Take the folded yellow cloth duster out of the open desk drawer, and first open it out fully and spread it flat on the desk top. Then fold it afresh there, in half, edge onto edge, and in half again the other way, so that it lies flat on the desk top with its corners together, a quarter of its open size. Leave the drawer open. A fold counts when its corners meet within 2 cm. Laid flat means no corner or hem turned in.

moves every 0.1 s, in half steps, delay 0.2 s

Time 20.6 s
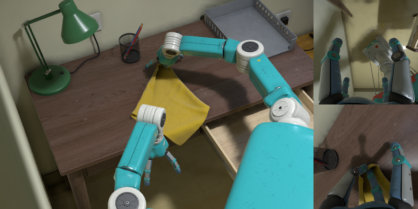C546 R491854648482584551528554421000t500497625i575500622m500509628r425500622e566804592 L483826497500600501536499593126t500573623i573500623m500427623r427500623e469780426

R569498529508534501500
R569498527510534499500
R571496527510536499500
R571498527508534499500
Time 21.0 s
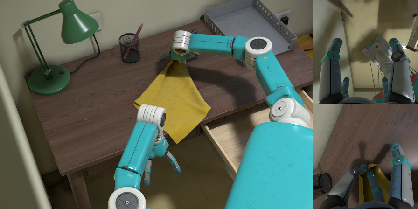C546 R507854655495582558508558419000t500497625i575500622m500509628r425500622e574802593 L483826497500600501536499593126t500573623i573500623m500427623r427500623e469780426

R567498527508532501500
R559498522508528499500
R544496516506520499500
R523498508502510500500
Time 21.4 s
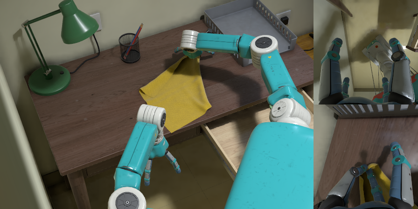C546 R520854661509578562490562423000t500497625i575500622m500509628r425500622e579801594 L483826497500600501536499593126t500573623i573500623m500427623r427500623e469780426

R508496503
hold
hold
hold
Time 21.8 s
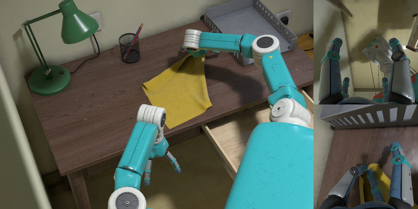C546 R526855663515577562483564425000t500497625i575500622m500509628r425500622e580801594 L483826497500600501536499593126t500573623i573500623m500427623r427500623e469780426

R502496502t500509494i503500498m500481489r497500499
Rt500498497i511500494m500494494r490500495
R500496504t500485500i515500491m500508496r483500489
R501494506502500500500t500484499i515500491m500512496r485500490
R504494516510500499500t500485500i511500492m500513497r489500492
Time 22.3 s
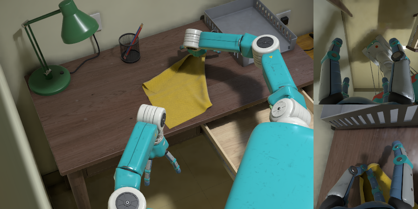C546 R526854664515577562483564425000t500495623i581500619m500508626r419500619e580801594 L483826497500600501536499593126t500573623i573500623m500427623r427500623e469780426

R505494526516500496500t500494499i508500494m500508499
R505492532518500496500m500504500r496500497
R505488532518500496500m500501501
R504480524514500497500i502500498
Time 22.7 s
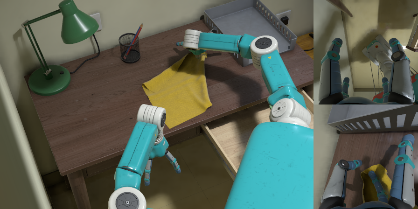C546 R527853668516571568484570431026t500480623i593500611m500519622r406500610e579802594 L483826497500600501536499593126t500573623i573500623m500427623r427500623e469780426

R503470514510500499500
R503464506
R502462502i502500498
R500462500
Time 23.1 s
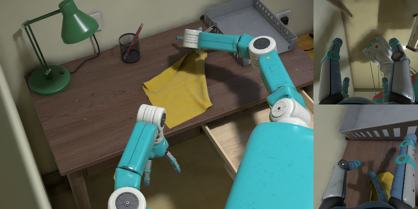C546 R527849673517564575485577437027t500480623i595500610m500520623r404500609e578802594 L483826497500600501536499593126t500573623i573500623m500427623r427500623e469780426

R500462498
R502462498
R502464500
R502478500
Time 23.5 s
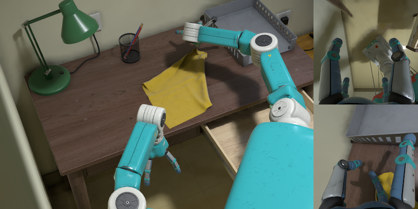C546 R527841673517564575485577437027t500480623i594500610m500520623r404500609e579799594 L483826497500600501536499593126t500573623i573500623m500427623r427500623e469780426

hold
hold
R485498469496486498500t500498501m500503500
R468500439492472497500
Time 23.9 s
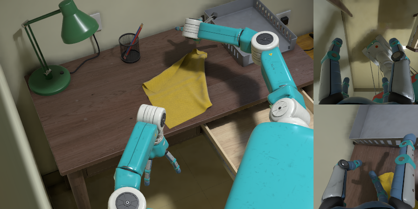C546 R527837673517564575485577437026t500480623i594500610m500520623r404500609e579797594 L483826497500600501536499593126t500573623i573500623m500427623r427500623e469780426

R463500427492468497500t500498500
R463502427490468499500t500499500
R461502428490468499500
R463502427490468499500
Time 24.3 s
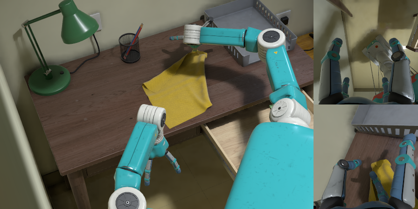C546 R520838661504568573499573432031t500478623i594500610m500522623r404500609e584795594 L483826497500600501536499593126t500573623i573500623m500427623r427500623e469780426

R463500427490468497500
R463500429490468497500
R461502430488466499500
R461502430490466499500
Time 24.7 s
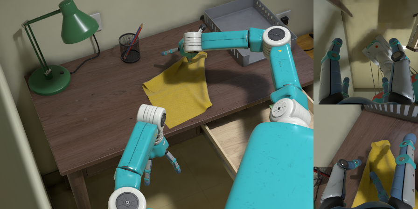C546 R511839644488573567518568429032t500477623i595500610m500523623r404500609e588792594 L483826497500600501536499593126t500573623i573500623m500427623r427500623e469780426

R461500430490468497500
R461500432490468497500
R468500441490468499500e500494500
R473504450490470499500e498494498
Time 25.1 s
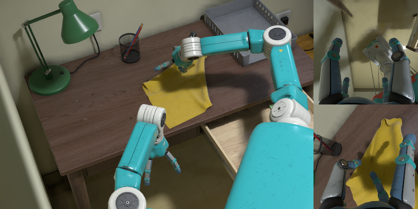C546 R502840629474578556537562431032t500477623i595500610m500523623r404500609e588792594 L483826497500600501536499593126t500573623i573500623m500427623r427500623e469780426

R467518453492480499500
R459536454496490498500
R463534470
R476534482
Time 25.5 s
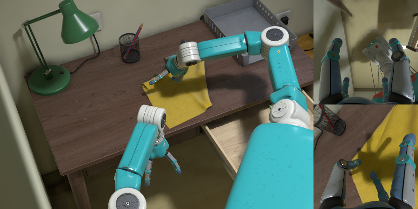C546 R494844617465582546550557435032t500477623i595500610m500523623r404500609e586792594 L483826497500600501536499593126t500573623i573500623m500427623r427500623e469781426

R483530492
R487522493
R494510497
hold
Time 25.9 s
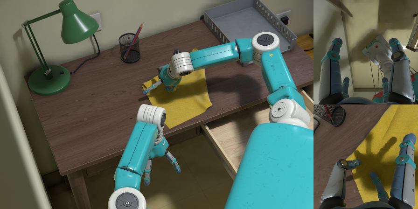C546 R488851613465582545550557435032t500477623i595500610m500523623r404500609e580798594 L483826497500600501536499593126t500573623i573500623m500427623r427500623e469781426

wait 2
R502498500
R502502500
R502504500
R502504498
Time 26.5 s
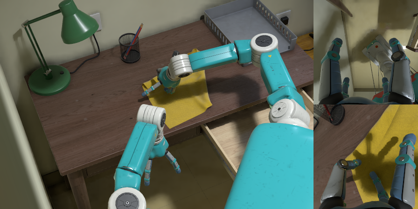C546 R488852613465582545550557435032t500477623i595500610m500523623r404500609e578799594 L483826497500600501536499593126t500573623i573500623m500427623r427500623e469781426

R502504498
R500506500
R500506500
R502504498
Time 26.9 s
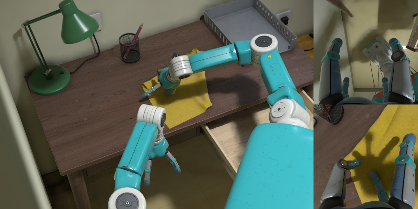C546 R488854613465582545550557435032t500477623i595500610m500523623r404500609e578800594 L483826497500600501536499593126t500573623i573500623m500427623r427500623e469781426

R502504498
R502506500
R502506500
R502496500
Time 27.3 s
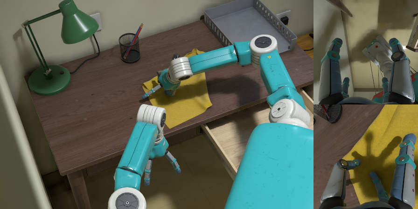C546 R488856613465582545550557435032t500477623i595500610m500523623r404500609e578801594 L483826497500600501536499593126t500573623i573500623m500427623r427500623e469781426

hold
Rm500502501
hold
hold
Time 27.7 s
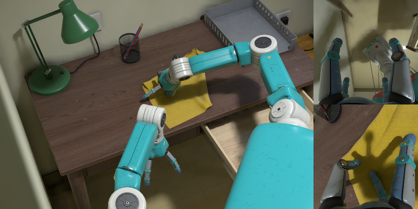C546 R488856613465582545550557435031t500477623i595500610m500522623r404500609e578801594 L483826497500600501536499593126t500573623i573500623m500427623r427500623e469781426

hold
R500496500
R498494502
R491494509
R485496516502500502500
R484496518
R484496518502498502500
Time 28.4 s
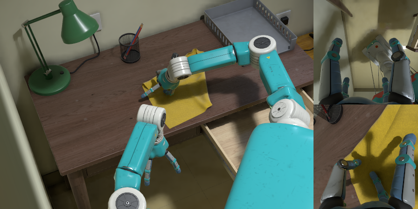C546 R487856614465582545550557435032t500477623i595500610m500523623r404500609e577801594 L483826497500600501536499593126t500573623i573500623m500427623r427500623e469781426

R483496516502498504500
R484496518
R480496522502500502500
R474496525504500502500
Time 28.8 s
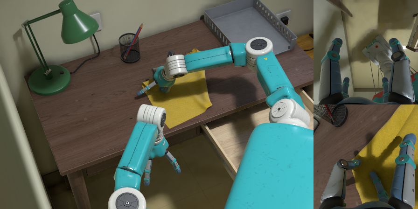C546 R482856618463581546550559437032t500477623i595500610m500523623r404500609e575803594 L483826497500600501536499593126t500573623i573500623m500427623r427500623e469781426

R473496529504500504500
R473496529
R473496529502500504500
R473496529504500504500
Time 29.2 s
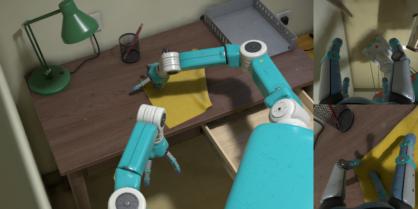C546 R477855624462579548549561438032t500477623i595500610m500523623r404500609e570805593 L483826497500600501536499593126t500573623i573500623m500427623r427500623e469781426

R473496529
R473496529504500502500
R473496527504500504500
R473496527504500504500
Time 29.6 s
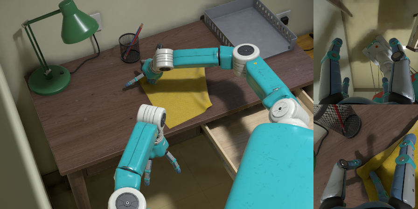C546 R470855631461577550548563439032t500477623i595500610m500523623r404500609e563807591 L483826497500600501536499593126t500573623i573500623m500427623r427500623e469781426

R475494529
R473490529
R473488527500500502500
R474482525
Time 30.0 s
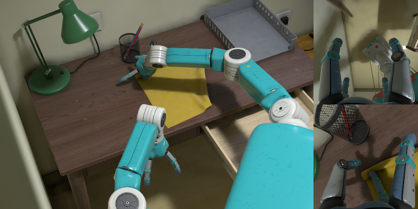C546 R464855637460576551547565441032t500477623i595500610m500523623r404500609e555808588 L483826497500600501536499593126t500573623i573500623m500427623r427500623e469781426

R484470520
R489460513
R493456507
R494458505
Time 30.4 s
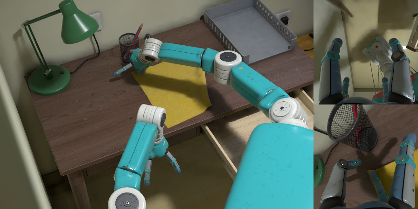C546 R459851642459575551547566441032t500477623i595500610m500523623r404500609e546807583 L483826497500600501536499593126t500573623i573500623m500427623r427500623e469781426

R500472502
R502488500
hold
hold
